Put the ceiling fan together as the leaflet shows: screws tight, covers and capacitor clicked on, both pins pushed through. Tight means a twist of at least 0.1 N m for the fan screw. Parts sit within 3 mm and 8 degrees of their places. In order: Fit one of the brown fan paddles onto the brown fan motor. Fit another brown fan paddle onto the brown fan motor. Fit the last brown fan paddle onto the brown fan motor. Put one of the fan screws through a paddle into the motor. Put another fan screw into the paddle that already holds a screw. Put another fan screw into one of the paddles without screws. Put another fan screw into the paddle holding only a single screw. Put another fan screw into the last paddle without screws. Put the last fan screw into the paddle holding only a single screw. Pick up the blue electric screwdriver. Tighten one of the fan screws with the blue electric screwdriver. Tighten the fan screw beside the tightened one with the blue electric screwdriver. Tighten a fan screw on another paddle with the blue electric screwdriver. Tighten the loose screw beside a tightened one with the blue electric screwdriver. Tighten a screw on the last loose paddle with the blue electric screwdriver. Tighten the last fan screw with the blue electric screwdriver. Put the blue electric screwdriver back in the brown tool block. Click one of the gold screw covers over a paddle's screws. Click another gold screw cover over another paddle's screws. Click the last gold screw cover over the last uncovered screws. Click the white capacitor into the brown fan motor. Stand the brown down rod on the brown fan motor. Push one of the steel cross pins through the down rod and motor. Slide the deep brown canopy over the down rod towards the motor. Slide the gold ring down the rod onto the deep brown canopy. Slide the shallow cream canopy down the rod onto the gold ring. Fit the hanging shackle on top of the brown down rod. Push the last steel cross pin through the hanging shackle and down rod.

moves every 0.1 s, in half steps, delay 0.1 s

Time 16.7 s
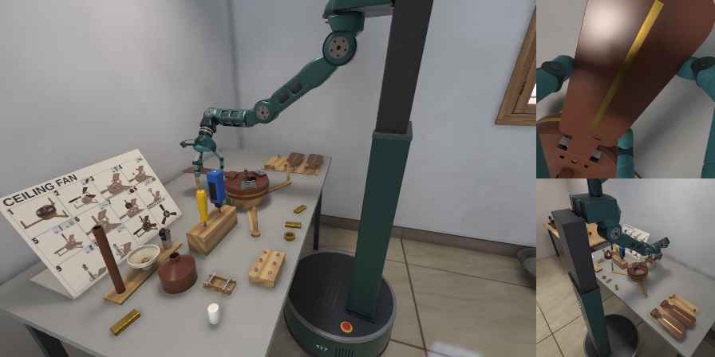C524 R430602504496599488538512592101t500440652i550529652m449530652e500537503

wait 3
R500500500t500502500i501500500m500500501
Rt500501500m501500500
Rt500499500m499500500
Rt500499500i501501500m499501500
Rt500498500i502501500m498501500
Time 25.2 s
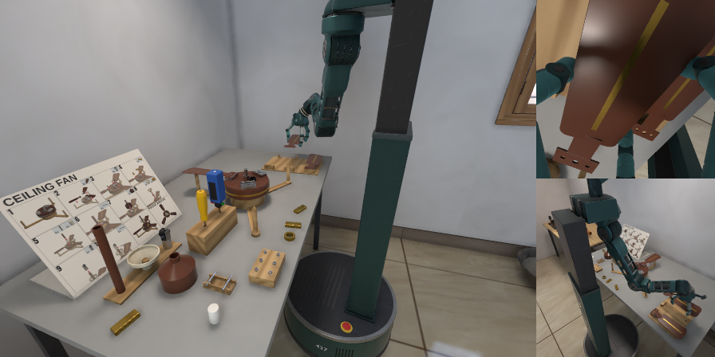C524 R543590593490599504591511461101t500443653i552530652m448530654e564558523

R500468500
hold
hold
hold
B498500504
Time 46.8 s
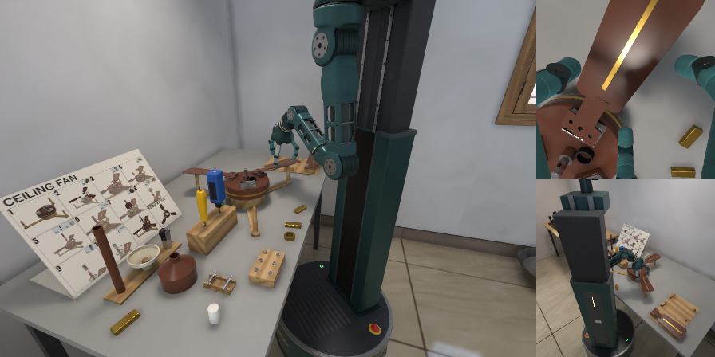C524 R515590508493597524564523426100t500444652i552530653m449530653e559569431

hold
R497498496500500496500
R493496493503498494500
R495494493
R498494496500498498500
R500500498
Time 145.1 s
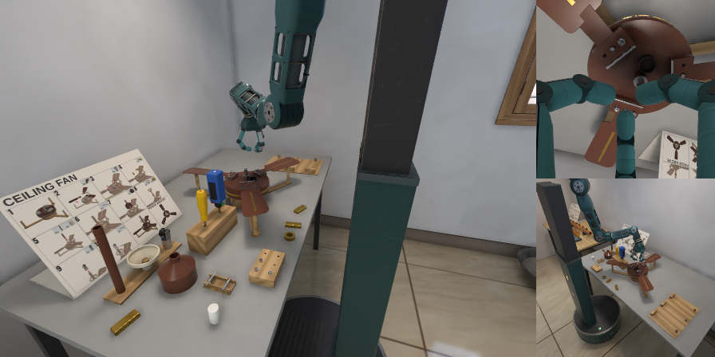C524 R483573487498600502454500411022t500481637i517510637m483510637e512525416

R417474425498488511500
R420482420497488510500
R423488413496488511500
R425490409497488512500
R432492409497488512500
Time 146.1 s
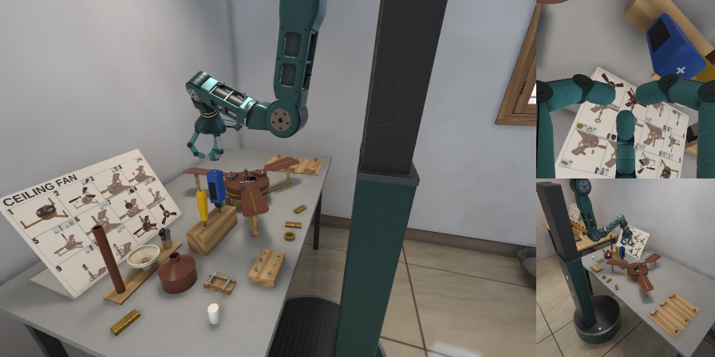C524 R448567440481598495476491403022t500481637i517510637m483510637e515526403

R474506392493486510500
R485504389494486509500
R495506386493486508500
R503508386492486506500
R517510385492488506500
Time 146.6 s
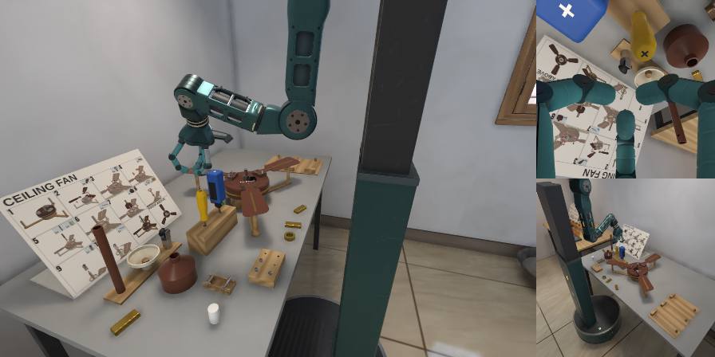C524 R445568411475596488489485402022t500481637i517510637m483510637e521527401

R528508387492488506500
R539512391491486504500
R545518397491486502500
R551524405493488500500
R559530411494488499500
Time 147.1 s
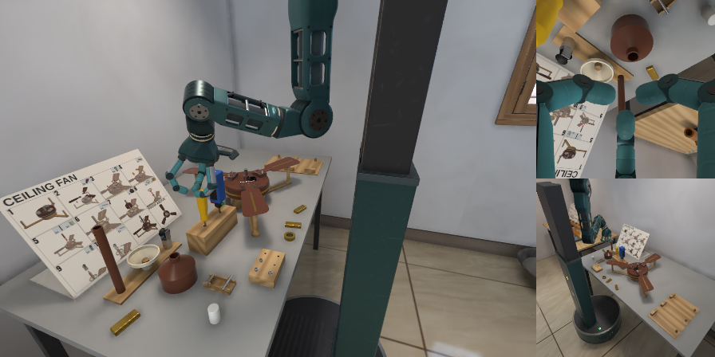C524 R455572383473594480500480402022t500481637i517510637m483510637e529526404

R567542425496490495500
R571554442500494493500
R575572464503498488500
R575584484506502485500
R571592505510506483500
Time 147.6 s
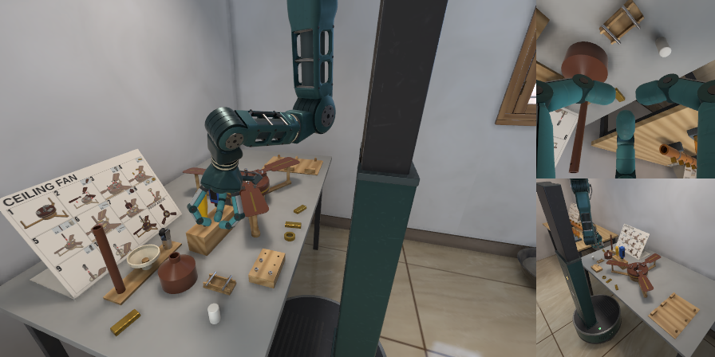C524 R473587370481596481502481402022t500481637i517510637m483510637e532526410

R566592518513510480500
R561588532514514479500
R557580537513514480500
R547560533511512484500
R533540525509510488500
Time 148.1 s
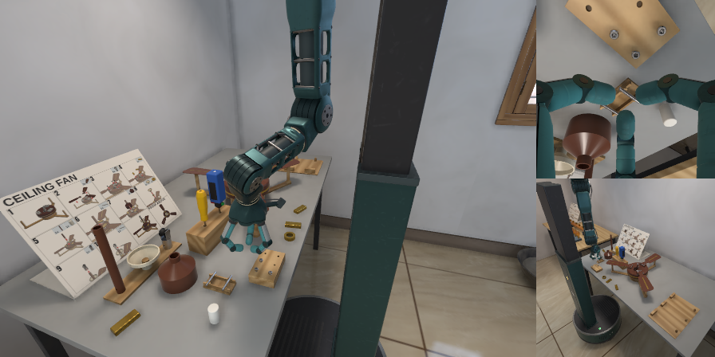C524 R489609378495600494489494401022t500481637i517510637m483510637e530526410

R522528516507506492500
R520522513505504494500
R517520512505504496500
R515518514505504496500
R510510510
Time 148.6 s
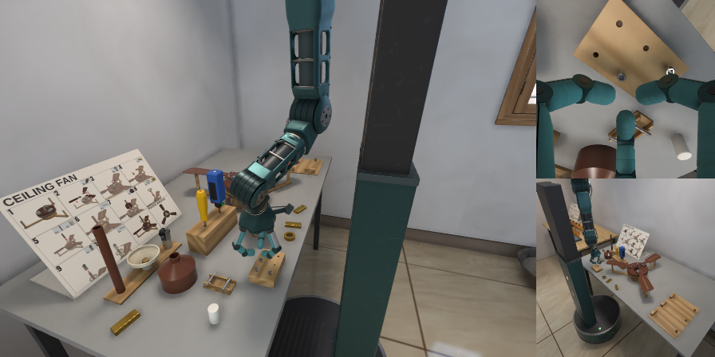C524 R494615382500600499484499401022t500481637i517510637m483510637e530526409

hold
hold
hold
R500516500
R501532502
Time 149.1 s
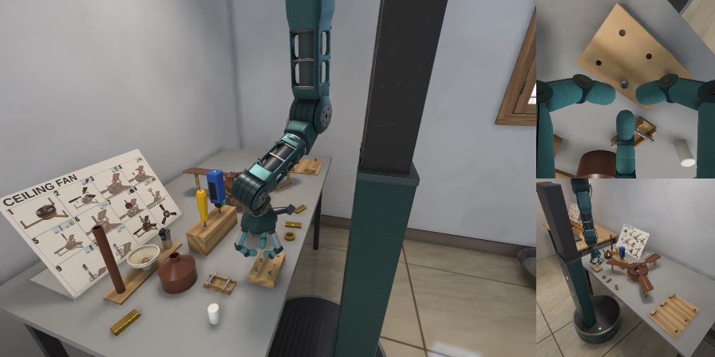C524 R495616382500600500484500401022t500481637i517510637m483510637e529526408

R501532502
R500522503
R500512503
hold
R500500500
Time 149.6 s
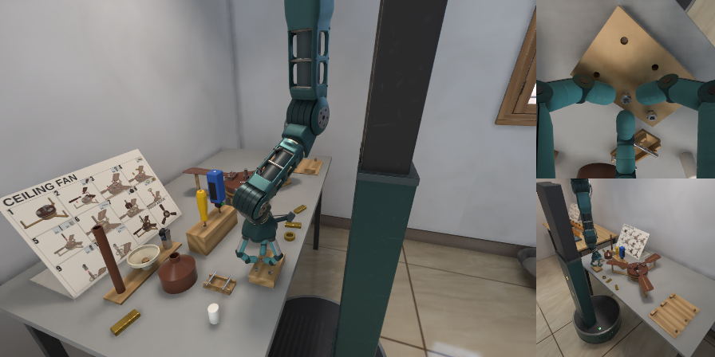C524 R495622383500600500484500401022t500481637i517510637m483510637e528526406

hold
hold
R497500500
R496502498
hold
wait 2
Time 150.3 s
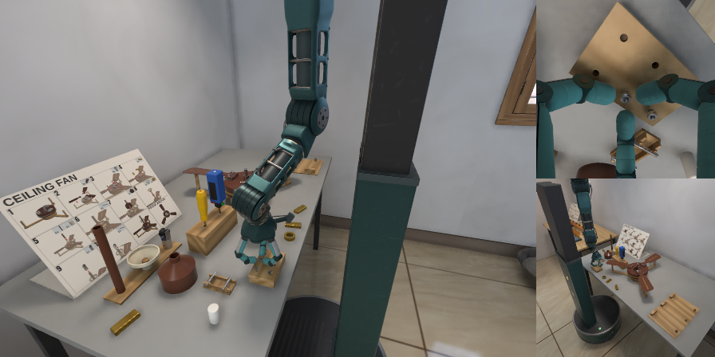C524 R494622383500600500484500401022t500481637i517510637m483510637e527526406

Rt500506500i496497500m504497500
R498500501
Ri495497500m504497500
Rt500504500i495497500m505497500
Rt500504500i495497500
Rt500504500i495497500m505497500
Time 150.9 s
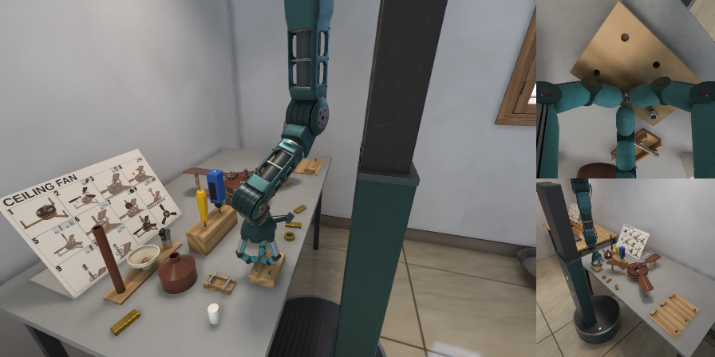C524 R494622383500600500484500401007t500488637i510506637m489506637e527526406

Rt500505500i495497500m505497500
Rt500501499i499499499m501499499
Rt500503497i496498496m504498496
Rt500505495i493496493m507496493
Ri493496495
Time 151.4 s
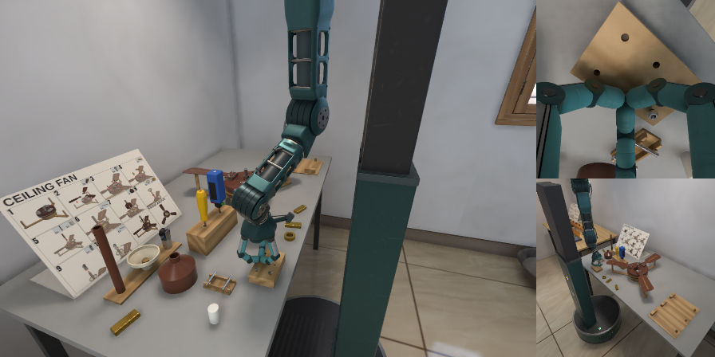C524 R494622383500600500484500401005t500490637i509505637m490506637e527526406

hold
hold
hold
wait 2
R502492499
R500482497
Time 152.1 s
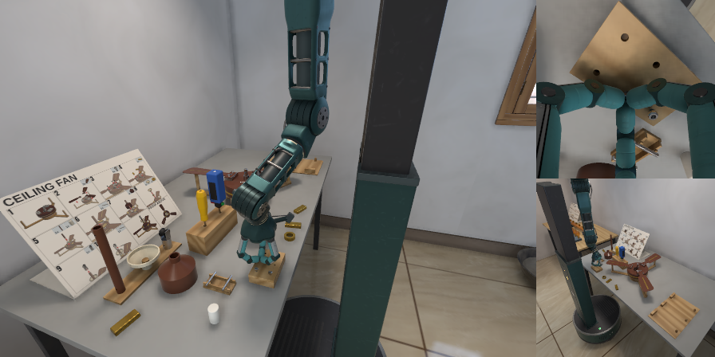C524 R494622383500600500484500401005t500490637i509505637m490506637e527526406

R490466490497498502500
R476452478495494506500
R458438464491490512500
R447430455486486515500
R441420457483486518500
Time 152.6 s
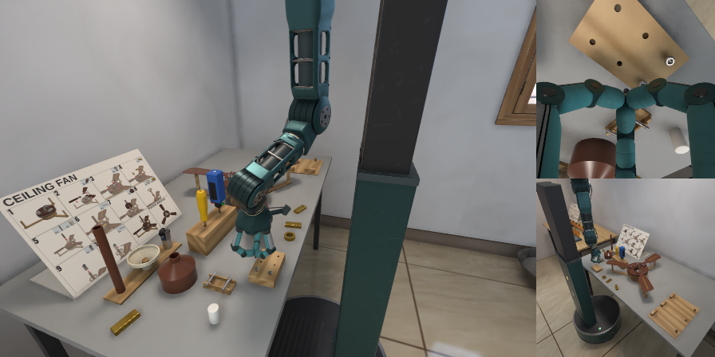C524 R488610377494600494490494401005t500490637i509505637m490506637e529526408

R442414466484488519500
R439412478487492520500
R434414489490496517500
R426422508494504515500
R421432528497512512500
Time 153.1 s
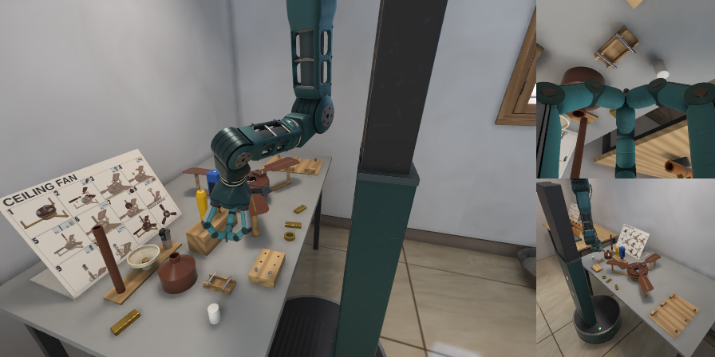C524 R471587370480596482499482402005t500490637i509505637m490506637e530526408

R421448551500520510500
R424462569502524506500
R430476584504526502500
R435486593507528500500
R444494599508528497500
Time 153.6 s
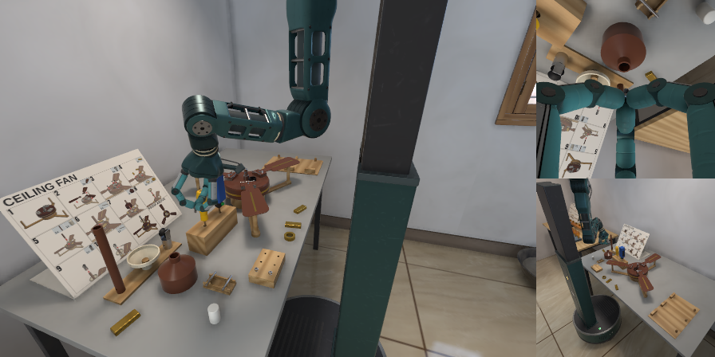C524 R452576387472595487482481403005t500490637i509505637m490506637e524527401

R452496603506528495500
R463496607506528495500t500504497i494496495
R471496609506528495500
R482496610505528494500
R494496612504528492500
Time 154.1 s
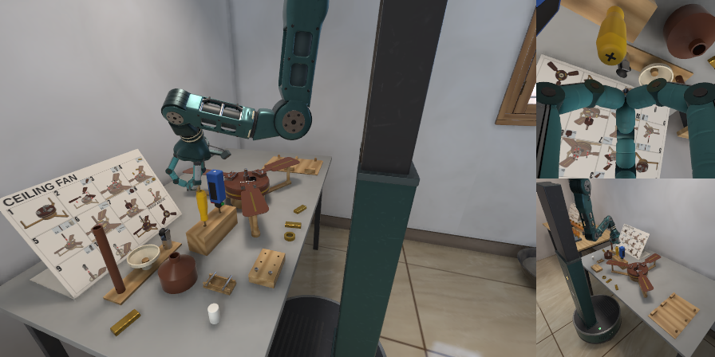C524 R441575414475597498458487410005t500490637i509505637m490506637e513526401

R503498615503526490500
R509500616501526492500
R514498612501526492500
R520498607501526492500
R529498603501526492500
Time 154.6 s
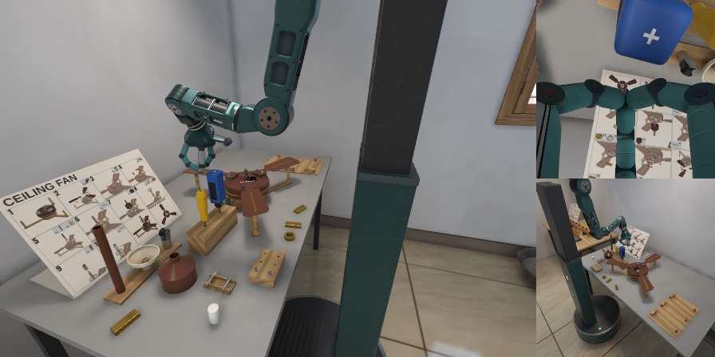C524 R443574444482598503437491423005t500490637i509505637m490506637e503524408

R540500600501524492500
R547502597501524492500
R553502595500524490500
R559502593498524491500
R564500592497524492500
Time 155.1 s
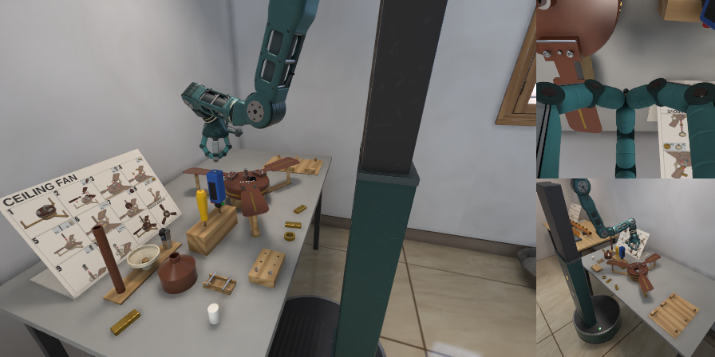C524 R455574470491599505421496438005t500490637i509505637m490506637e500522418

R571502589497522492500
R576506583498522491500
R582512576497522492500
R582520571497522492500m508495493
R581538559498520494500
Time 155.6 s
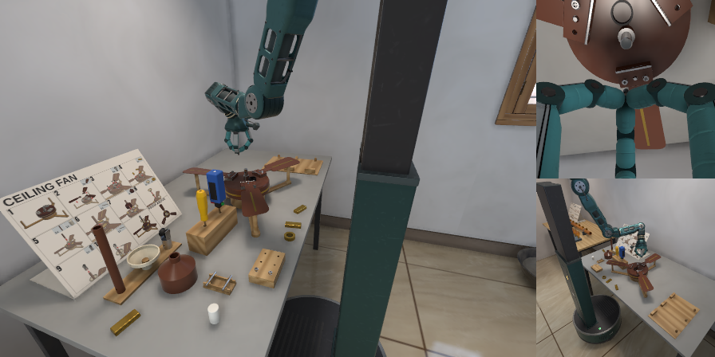C524 R475577492498600502410499456005t500490637i509505637m490506637e500518431

R572556546496516495500
R548568524498510497500
R523566508500506500500
R508552497
R502534493
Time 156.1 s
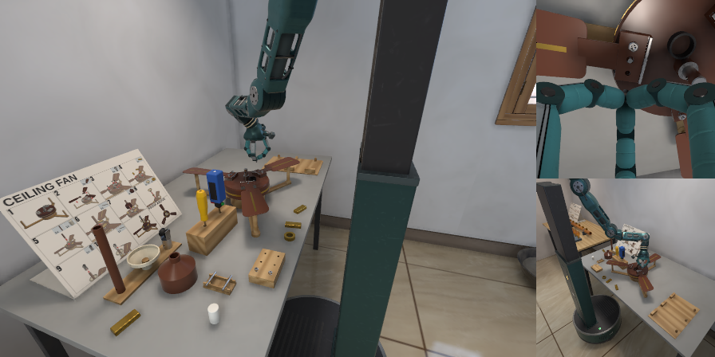C524 R488592500500600500406500465005t500489637i509505637m490506637e502515438

R501516494500500500500
R500506497
hold
hold
R496506501
